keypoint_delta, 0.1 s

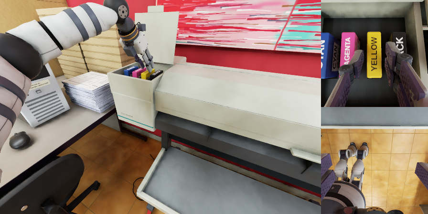R 330 57 76, 0 100 0, 89 0 -45, 120. L -64 157 565, 26 82 51, 89 0 -45, 34. Camera 710, 0 56 83, 100 0 0

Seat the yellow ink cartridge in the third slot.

R500500500 L492473485517500491483500509
